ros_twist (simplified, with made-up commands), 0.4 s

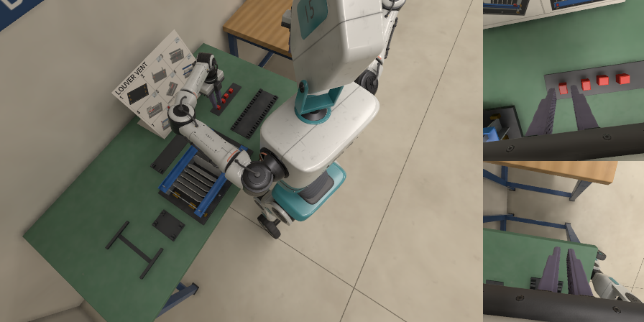R 438 -370 155, 0 -1 -100, -96 -27 1, 13. L 542 48 46, 0 1 -100, 26 -97 -1, 28. Base. Camera -96 371 929, 33 -21 -92, -67 -74 -7

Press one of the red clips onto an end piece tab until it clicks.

right_twist: {linear: {x: 0.000, y: 0.000, z: 0.000}, angular: {x: 0.00, y: 0.00, z: 0.00}}
right_gripper: {position: 0.013}
left_twist: {linear: {x: 0.000, y: 0.000, z: -0.035}, angular: {x: 0.00, y: 0.00, z: 0.00}}
left_gripper: {position: 0.028}
cmd_vel: {linear: {x: 0.000, y: 0.000}, angular: {z: 0.000}}
